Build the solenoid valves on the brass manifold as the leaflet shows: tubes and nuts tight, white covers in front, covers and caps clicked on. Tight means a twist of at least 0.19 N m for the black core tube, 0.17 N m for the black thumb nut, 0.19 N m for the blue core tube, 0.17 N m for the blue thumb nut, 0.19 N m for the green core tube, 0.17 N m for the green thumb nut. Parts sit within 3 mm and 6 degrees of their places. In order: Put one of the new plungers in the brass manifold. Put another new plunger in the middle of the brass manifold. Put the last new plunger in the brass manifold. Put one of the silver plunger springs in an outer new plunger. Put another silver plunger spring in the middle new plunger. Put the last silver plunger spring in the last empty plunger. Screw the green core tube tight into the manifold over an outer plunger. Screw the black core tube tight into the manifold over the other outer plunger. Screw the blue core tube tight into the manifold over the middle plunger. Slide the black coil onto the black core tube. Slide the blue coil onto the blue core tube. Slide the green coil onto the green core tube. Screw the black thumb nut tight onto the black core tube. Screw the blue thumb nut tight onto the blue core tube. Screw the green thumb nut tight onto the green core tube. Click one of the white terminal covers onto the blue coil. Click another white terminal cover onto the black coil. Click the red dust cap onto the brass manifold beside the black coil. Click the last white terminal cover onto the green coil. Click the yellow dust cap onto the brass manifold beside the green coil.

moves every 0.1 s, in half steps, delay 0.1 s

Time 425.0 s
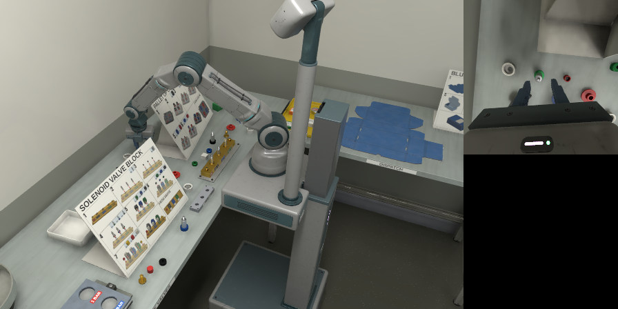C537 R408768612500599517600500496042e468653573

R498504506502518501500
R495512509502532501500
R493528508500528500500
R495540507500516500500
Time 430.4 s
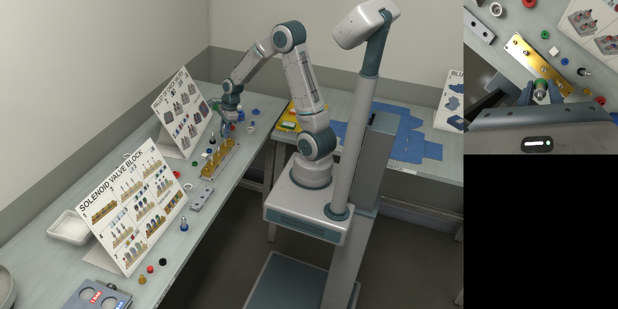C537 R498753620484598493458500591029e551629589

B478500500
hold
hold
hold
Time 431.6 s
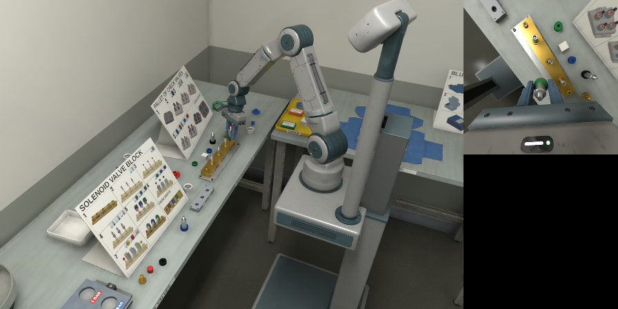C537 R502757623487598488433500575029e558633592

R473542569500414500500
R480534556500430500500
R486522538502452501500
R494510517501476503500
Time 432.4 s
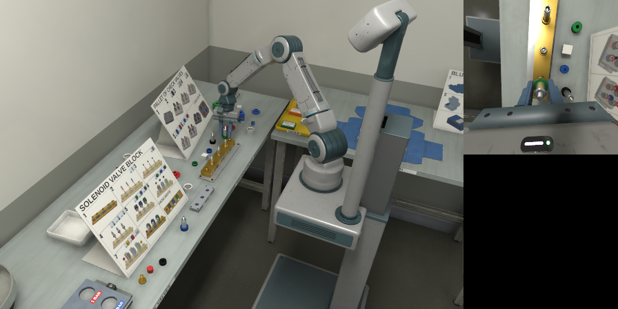C537 R496766637496598483402500522029e553649610

hold
R501502498
R501506498
R501510498
R500514500
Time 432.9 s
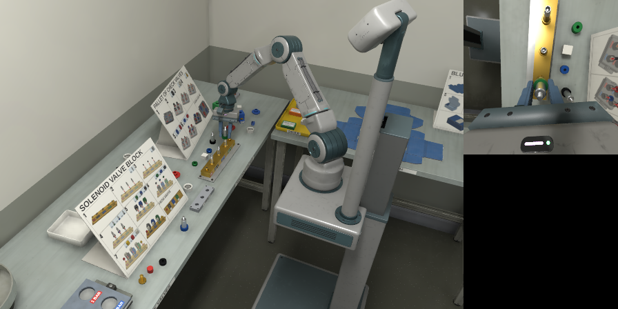C537 R496766637496598483402500522029e553649610

R500516500
R500518500
R501516498
R501516498
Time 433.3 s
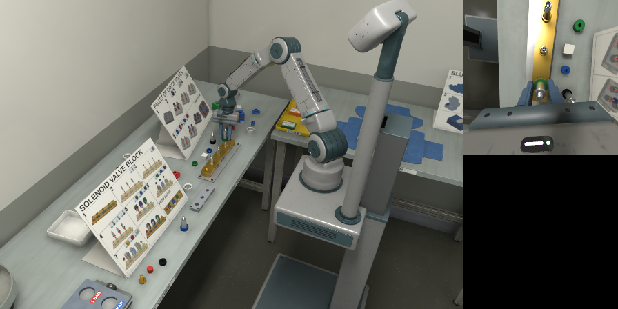C537 R496770637496598483402500522029e552651612

R500512500
R500510500
hold
hold
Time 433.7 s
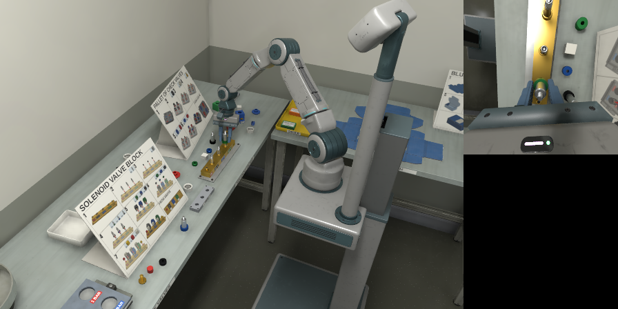C537 R496772637496598483402500522029e551652612

hold
R500506500
R500518500
R500524500
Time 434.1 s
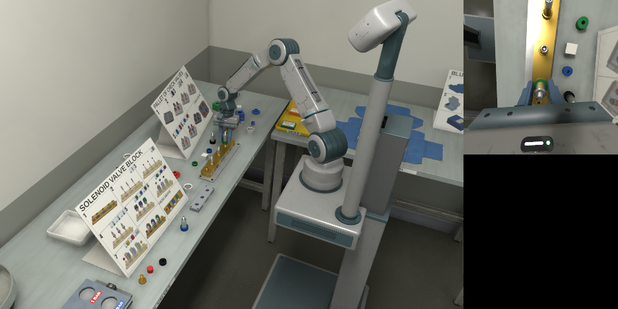C537 R496774637496598483402500522029e551653613

R500520500
R500510500
R500504500
hold
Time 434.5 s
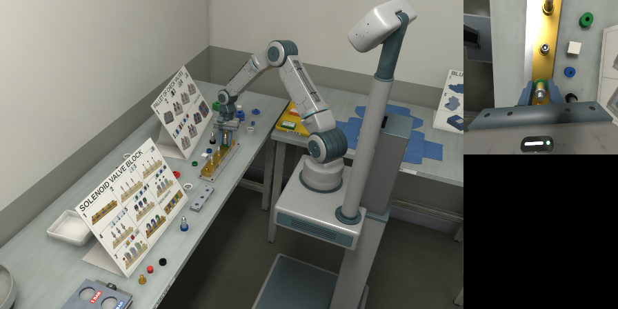C537 R497777637497598483402500522029e550655614

hold
R499504502500500500515
R499504502500500500511
R500502500
hold
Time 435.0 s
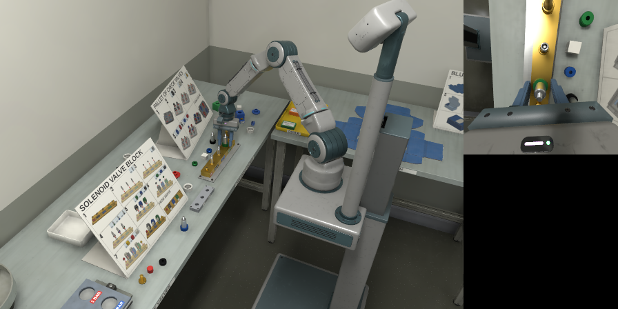C537 R496778637497598483402501522040e550655614

R500498500504484499500
R501498503511454500500
R501498503515430499500
R502498501516420502500
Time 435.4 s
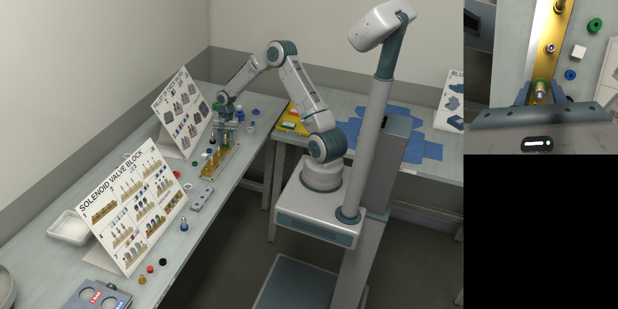C537 R497777637500599487400500502040e549655614

R502500501516420504500
R502502501515420505500
R501502503512420507500
R500500500507420505500
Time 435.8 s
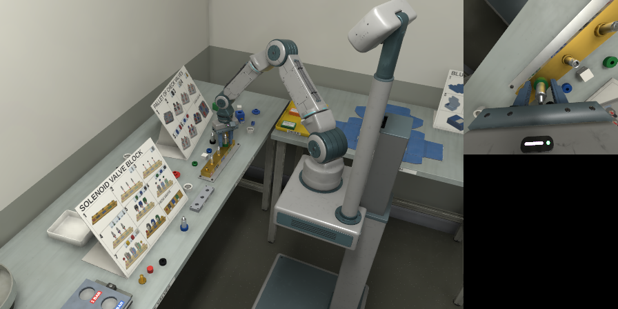C537 R497777637501600499415501447040e549654613

R500500500502438501477
R500500500500468500500
hold
hold
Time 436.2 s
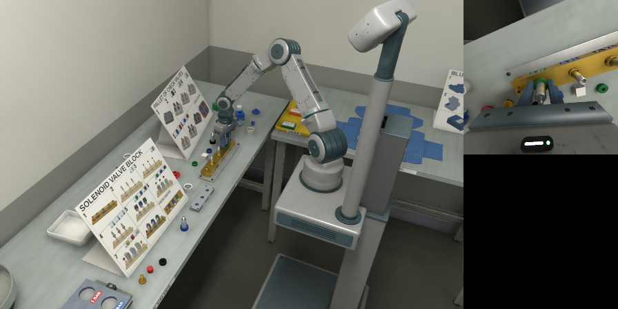C537 R497777637500600501440501420029e552654615

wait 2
R500500500500550500500
R500500500500600500500
R500500500500626500500
R500500500500626500500
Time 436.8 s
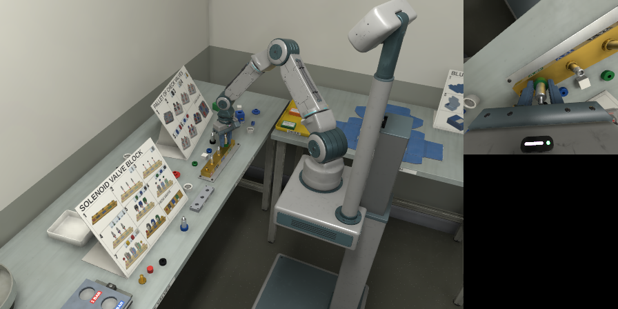C537 R497777637500600501417501445029e550653612

R500500500500626500500e461490460
R500500500500626500500e460492458
R500500500500626500500
R500500500500626500500
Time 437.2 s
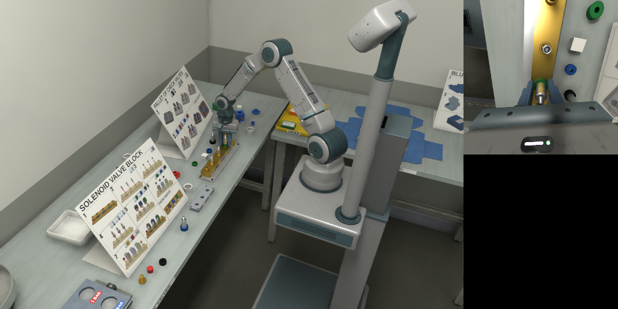C537 R497778637500600500405500531029e543651605

R500500500500626500500
R500500500500626500500
R500500500500626500500
R500500500500628500500
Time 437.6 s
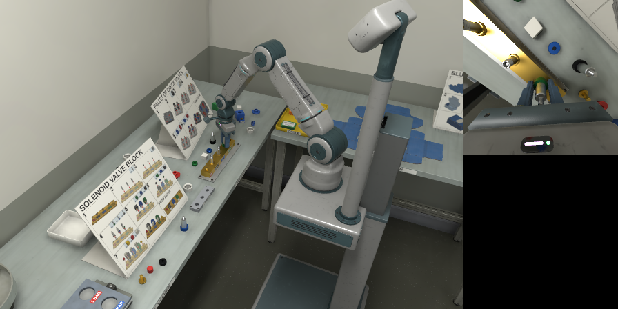C537 R497778637500600500465500594029e536650598

R500500500500626500500
R500500500500626500500
R501500498500626500500
R501500498500626500500
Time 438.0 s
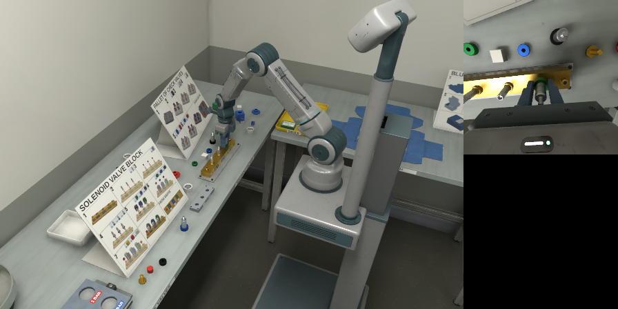C537 R497778638500600500552500586029e529651591

R501500498500626500500e463514461
R500500500500626500500e461518460
R500500500500626500500e463520461
R498500499500626500500
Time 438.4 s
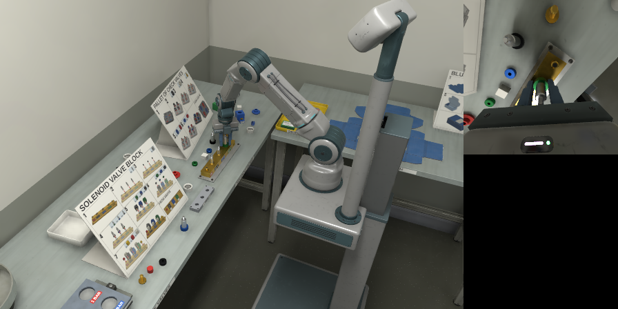C537 R497778638500600500599500513029e522654583

R498498499500626500500
R498498499500626500500
R498498499500626500500
R498498499502626501500
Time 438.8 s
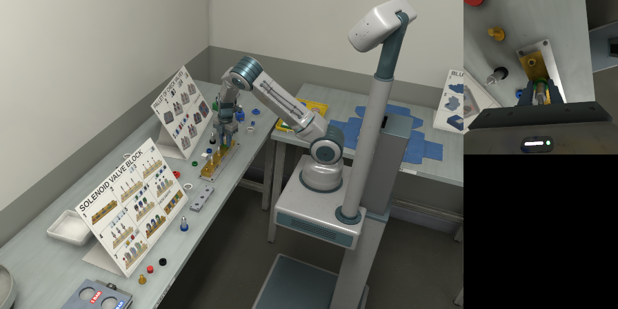C537 R497778637500600500572500430029e515659576

R498498499502626501500
R498500499502626501500
R498500499502626501500e472534466
R498500499502622501500e474534467
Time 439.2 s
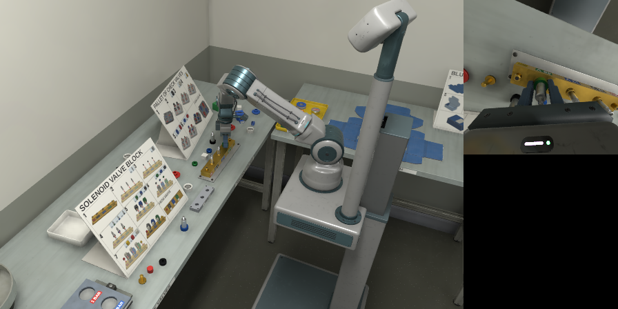C537 R497778637500600500490500400029e510664570

R498500499502600501500e481528476
R498500499500570500515e486518484
R500500500500536500511
hold
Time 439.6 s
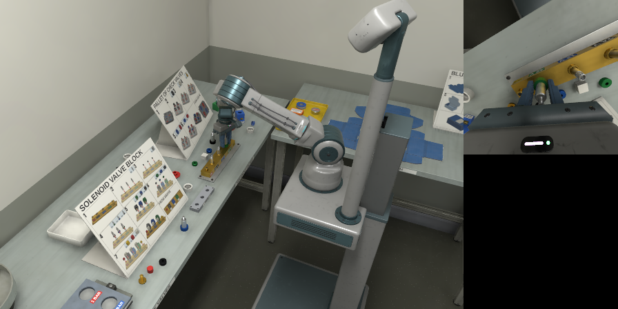C537 R497778637500600500428500431036e506670565

R502502501500502500500
hold
hold
hold
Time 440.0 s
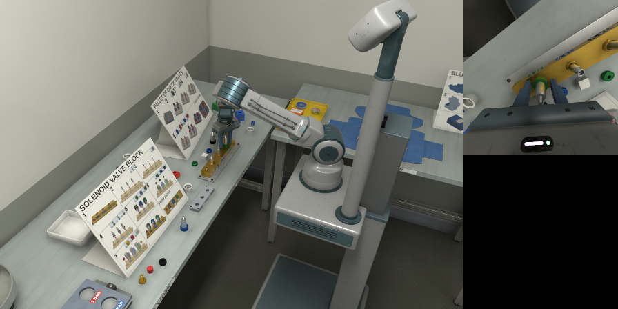C537 R497778637500600500424500435040e505670565

R502500501500450500500
R500500500500400500500
R502498501500376500500
R500498500500374500500
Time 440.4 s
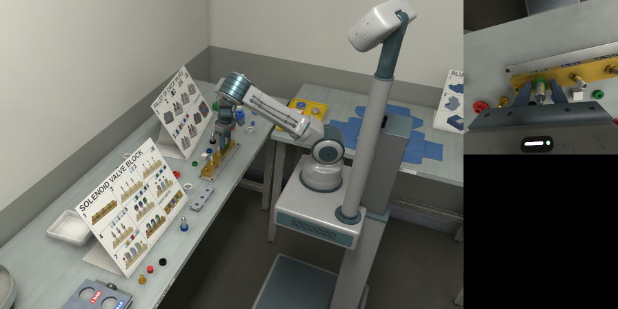C537 R497778637500600500459500409040e507668567

R500498500500372500500e525472526
R499498502500372500500
R500500500500374500500
R499498502500374500500
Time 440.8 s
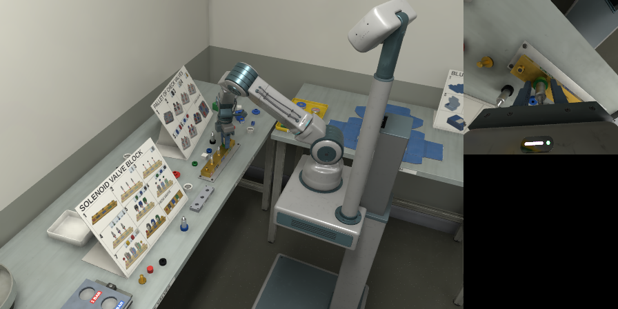C537 R497778637500600501546501411040e512662572

R500500500500374500500
R500500500500374500500
R503500499500374500500
R503500499500374500500
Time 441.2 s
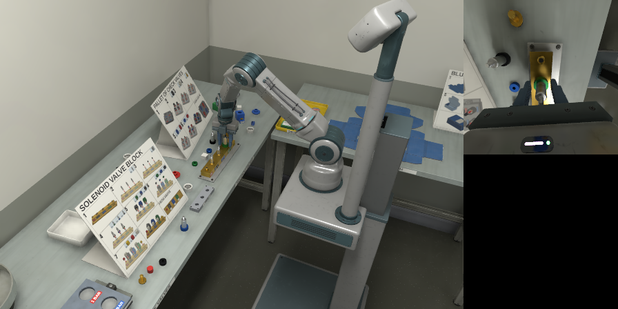C537 R497778637500600501598501481040e519656580

R500498500500374500500e529486532
R500498500500374500500
R500498500500374500500
R500500500501374498500
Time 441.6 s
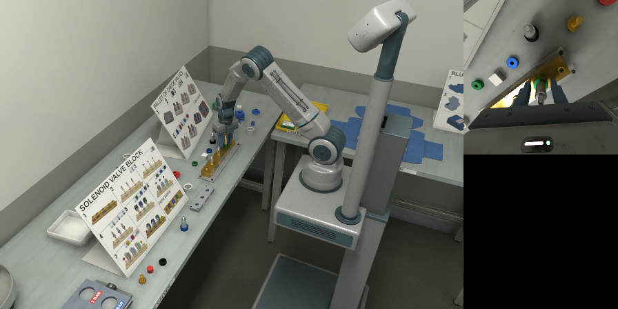C537 R497778637499600500576501565040e526652587

R499500502501374498500
R498500499498374499500
R502500501498374499500
R502500501500374500500
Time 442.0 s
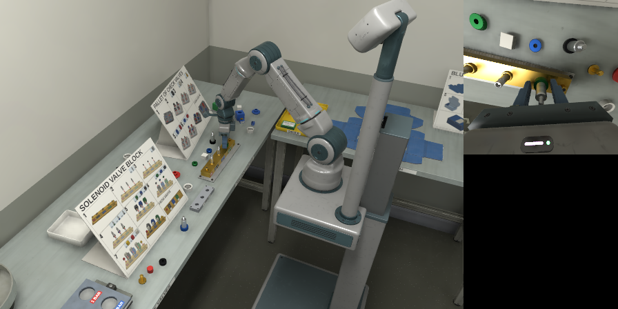C537 R497778637500600499497501600040e532651594

R500500500500374500500
R499498497500374500500
R500500500500374500500e530502530
R500500500500374500500e530504530
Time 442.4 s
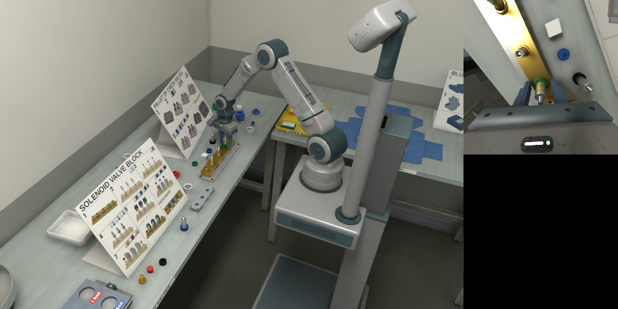C537 R497777637501600500420501559040e540650602

R500500500500374500500e532506535
R502500501500374500500e534508536
R502500501500374500500e534510536
R500500500500378500500e532512535
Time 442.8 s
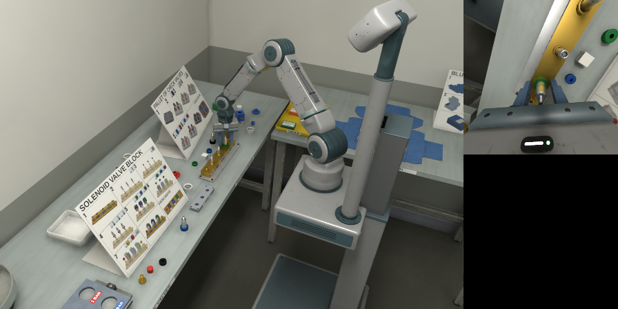C537 R497778638501600501403501474040e546651608

R498500499500402500500e526512529
R500502500498432499477e518510519
R498500499500464500500
hold
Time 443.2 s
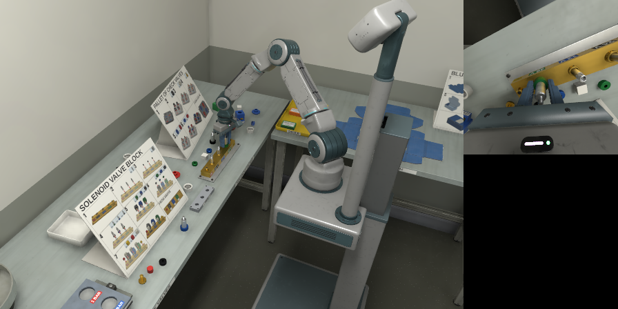C537 R497778637501600500437501422029e551654614

hold
hold
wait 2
R500500500500550500500
R500500500499600502500
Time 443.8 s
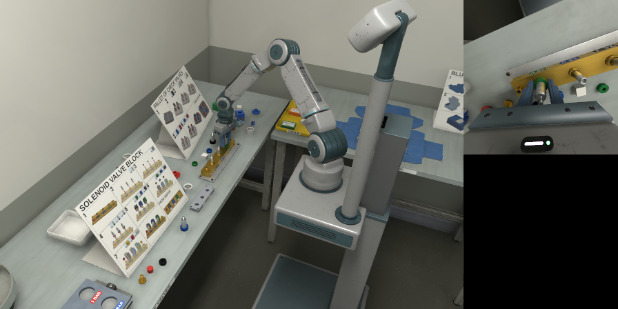C537 R497778637501600501439501421029e551654614

R500500500500624500500
R500500500500626500500
R500500500500626500500
R500500500500626500500
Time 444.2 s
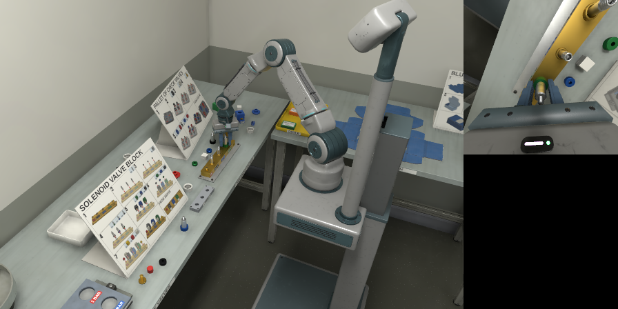C537 R497778638500600500401500487029e546652608

R500500500500626500500
R500500500500626500500
R500500500500626500500
R500500500500626500500e461500460
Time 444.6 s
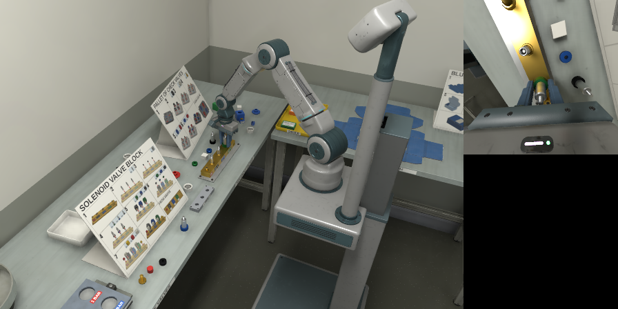C537 R497778638500600500428500569029e540651602

R500500500500626500500
R500500500501626498500
R500500500500626500500
R500500500500626500500
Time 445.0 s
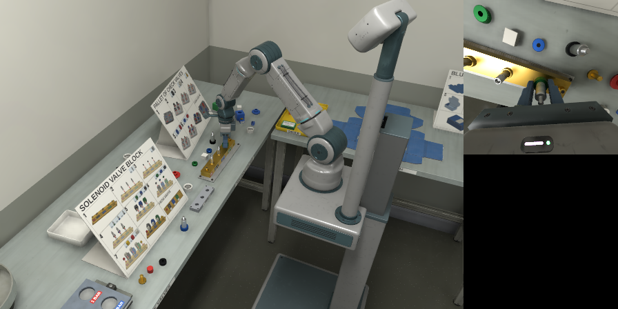C537 R497778638500600500509500600029e532651594

R500500500500626500500
R500500500500626500500
R500500500500626500500
R500500500500626500500
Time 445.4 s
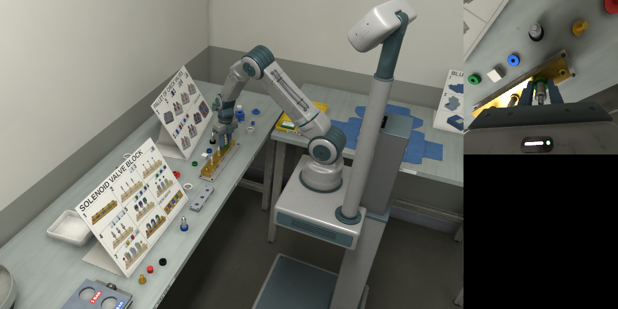C537 R497778637500600500584500555029e525653587

R500500500500628500500
R500500500500628500500e464522459
R498498499500626500500e464524459
R498498499500626500500e468526461
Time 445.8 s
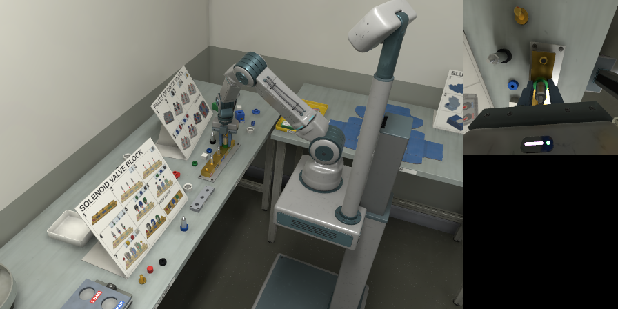C537 R497778637500600500595500468029e519656580

R498498499500626500500e471526464
R498498499500626500500e471528464
R500500500502626501500
R500500500502626501500
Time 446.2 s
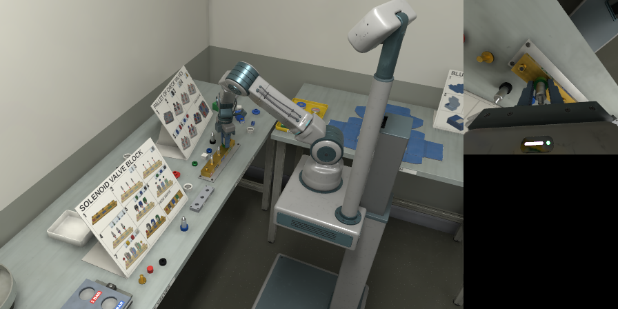C537 R497778637500600500534500406029e512662572

R500500500500626500500
R500500500500622500500
R500500500500600500500
R500500500500570500514
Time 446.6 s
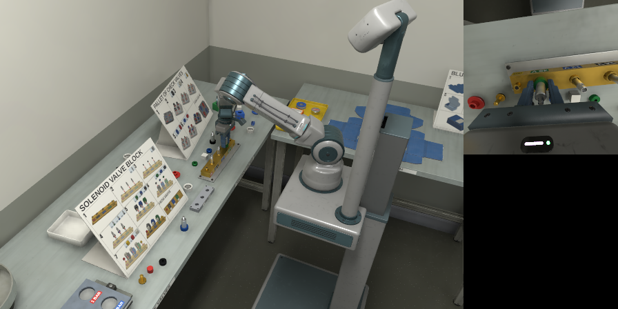C537 R497778637500600500449500414029e507668567

R500500500500536500511
R500500500501514498500
hold
hold
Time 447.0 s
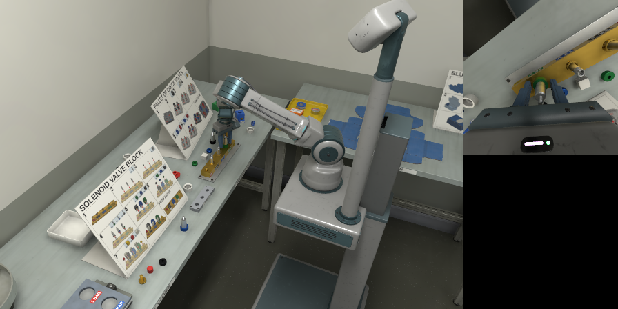C537 R497778637500600500424500435040e506670565

R502502501
hold
hold
hold
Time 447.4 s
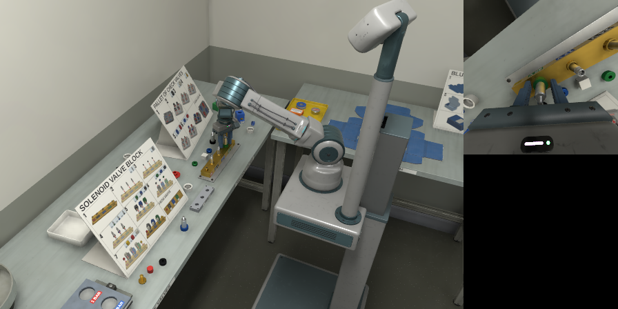C537 R497778638501600500424501435040e505670565

R500498500500450500500e506490506
R500498500500400500500e515478516
R500498500500374500500e521468525
R502500501500374500500e524468528
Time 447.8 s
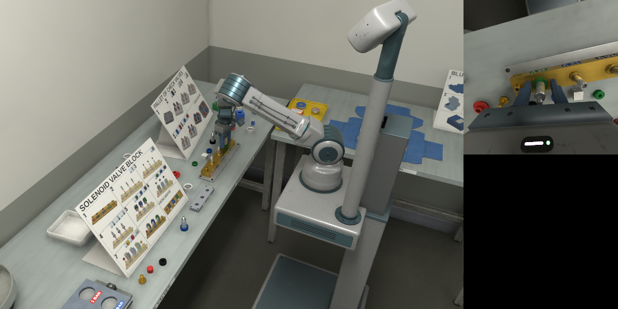C537 R497778637500600501459501409040e507668566

R500498500500374500500e525468530
R503498499500374500500e527470531
R500498500500372500500
R500500500498372499500
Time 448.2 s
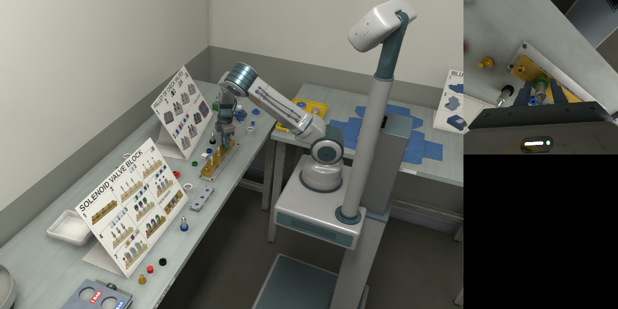C537 R497778637500600501546501411040e512662572

R500498500498374499500
R500498500500374500500
R501500498500374500500
R500500500500374500500
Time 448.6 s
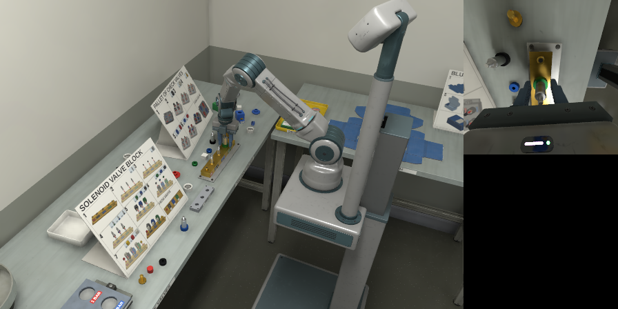C537 R497778637500600500598501481040e519656579

R499500502500374500500
R502500501500374500500
R500498500500374500500
R500500500500374500500e530492530
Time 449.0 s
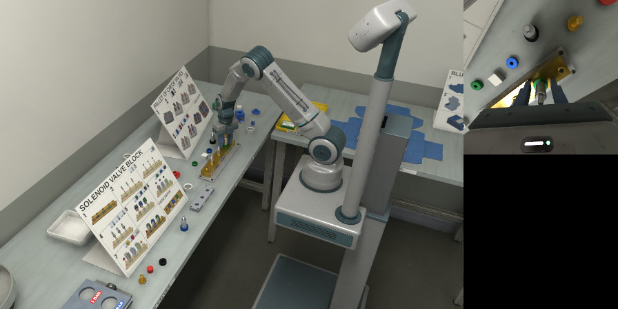C537 R497778637500600500576500565040e526653587

R500500500500374500500
R501500498500374500500
R502498501500374500500
R502500501500374500500
